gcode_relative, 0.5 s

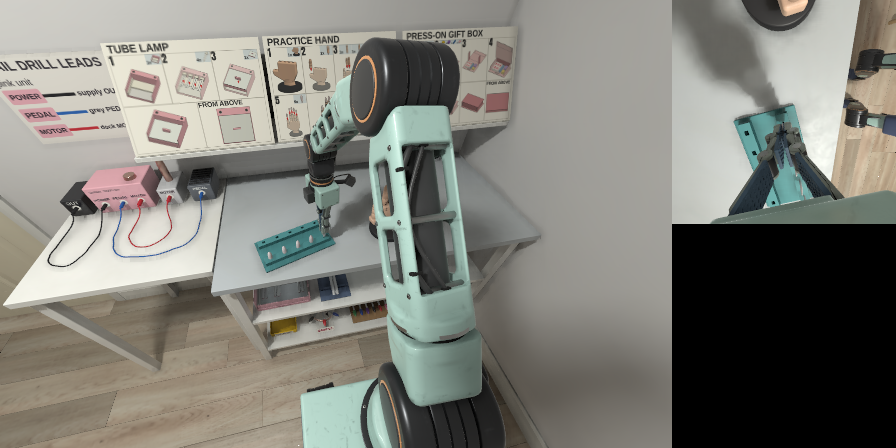R 552 61 73, 0 0 -100, -95 -32 0, 2. Camera -1 121 662, 68 -12 -72, -18 -98 0

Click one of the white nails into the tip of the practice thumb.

G91 G1 X-1.0 Y-44.5 Z87.6 A0.0 B0.0 C0.0 S0.0
